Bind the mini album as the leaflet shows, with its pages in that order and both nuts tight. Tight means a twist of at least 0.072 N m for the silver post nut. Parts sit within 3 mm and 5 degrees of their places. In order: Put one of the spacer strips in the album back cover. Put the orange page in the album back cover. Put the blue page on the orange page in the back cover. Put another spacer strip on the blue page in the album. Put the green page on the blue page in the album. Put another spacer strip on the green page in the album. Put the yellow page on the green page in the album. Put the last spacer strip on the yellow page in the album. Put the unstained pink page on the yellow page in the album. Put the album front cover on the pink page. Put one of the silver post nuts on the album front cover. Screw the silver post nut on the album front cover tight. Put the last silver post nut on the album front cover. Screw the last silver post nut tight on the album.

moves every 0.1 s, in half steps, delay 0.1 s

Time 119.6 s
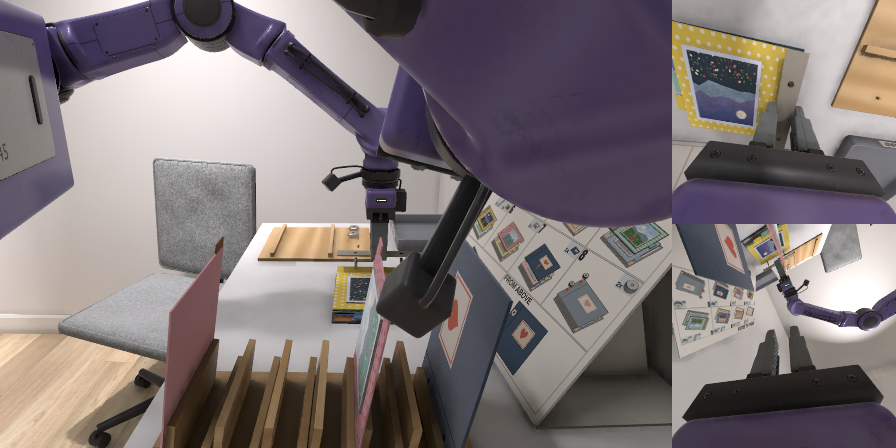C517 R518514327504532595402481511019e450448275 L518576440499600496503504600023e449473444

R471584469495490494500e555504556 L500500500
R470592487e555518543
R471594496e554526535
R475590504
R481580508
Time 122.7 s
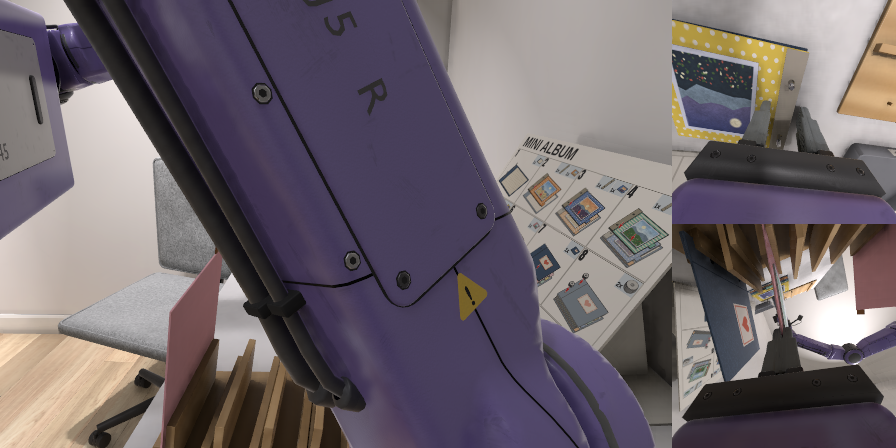C517 R510544331499535594401485505001e466455288 L518582440499600497503503600034e451478443

R507452500 L499486502
R509450502 L499470502
R509440502 L499450504
R512428501 L500440510
R512418501e464462508 L502444531500500500505
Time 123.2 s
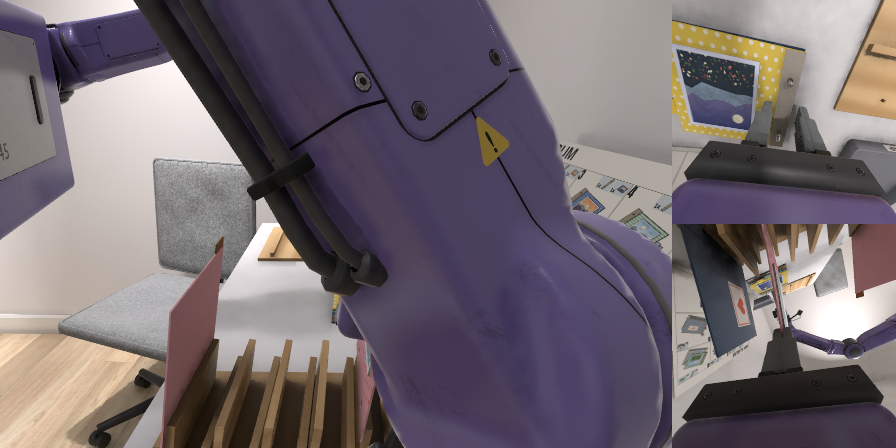C517 R512534331499535594401484505001e461448290 L518577441499600497503503600034e449473444

R514410501 L502458554
R515408504 L501476576
R516408505e473460537 L501486586500500500497
R515412504 L503494590
R515418504 L504496585500498500500
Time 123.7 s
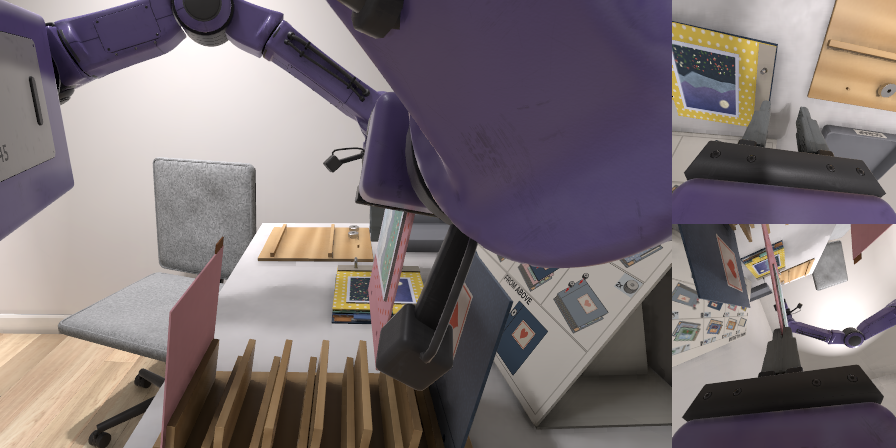C517 R515515331500535594401485505001e454439296 L519569454499600497503503600036e447471451

R513434502e483482522 L504498572
R510452500 L502496554
R506474499e497494518 L502498531
hold
hold
